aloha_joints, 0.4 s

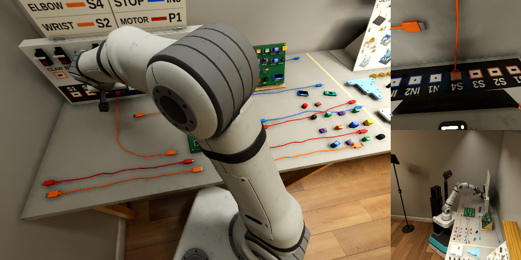R joints -73 29 87 -32 39 62, 327 632 68, 46 35 -82, -56 83 5, 25. Torso joints 278. Base. Head 21 56. Camera -10 176 498, 52 20 -83, 36 -93 0
[-1.281, 0.510, 1.516, -0.567, 0.674, 1.076, 0.23, 0.278, 0.000, 0.000, 0.000, 0.365, 0.976]

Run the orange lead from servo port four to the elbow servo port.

[-1.339, 0.387, 1.571, -0.592, 0.804, 1.191, 0.23, 0.278, 0.000, 0.000, 0.000, 0.364, 0.976]
